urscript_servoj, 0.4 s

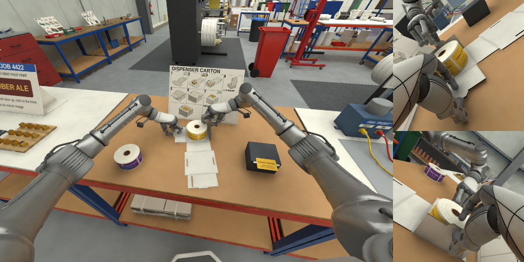R joints 50 37 -29 75 106 -73 -61, 706 -125 921, 1 40 -92, 2 92 40, 11, tips 17 35 121, 17 76 123, 7 47 80, -11 43 71. L joints 55 30 -41 72 96 -70 -57, 708 61 866, -1 -20 -98, 2 98 -20, 6, tips 18 -39 119, 17 -76 124, 7 -47 80, -11 -44 71. Torso joints 725. Base. Camera 140 -9 1428, 72 -7 -69, -9 -100 0
servoj([0.8695, 0.6382, -0.5062, 1.3116, 1.8478, -1.2789, -1.0651]) # right
rq_move(229) # right
set_thumb([0.017, 0.035, 0.121]) # right
set_index([0.017, 0.076, 0.123]) # right
set_middle([0.007, 0.047, 0.080]) # right
set_ring([-0.011, 0.043, 0.071]) # right
servoj([0.9589, 0.5217, -0.7104, 1.2544, 1.6702, -1.2214, -0.9934]) # left
rq_move(240) # left
set_thumb([0.018, -0.039, 0.119]) # left
set_index([0.017, -0.076, 0.124]) # left
set_middle([0.007, -0.047, 0.080]) # left
set_ring([-0.011, -0.044, 0.071]) # left
set_torso([0.725])
set_base([0.000, 0.000, 0.0000])

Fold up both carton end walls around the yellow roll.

servoj([0.8696, 0.6359, -0.5042, 1.3160, 1.8490, -1.2771, -1.0617]) # right
rq_move(202) # right
set_thumb([0.015, 0.024, 0.124]) # right
set_index([0.017, 0.076, 0.124]) # right
set_middle([0.007, 0.047, 0.081]) # right
servoj([0.9584, 0.5218, -0.7092, 1.2549, 1.6719, -1.2206, -0.9951]) # left
rq_move(224) # left
set_thumb([0.016, -0.031, 0.121]) # left
set_middle([0.006, -0.047, 0.080]) # left
set_base([0.000, 0.000, 0.0006])
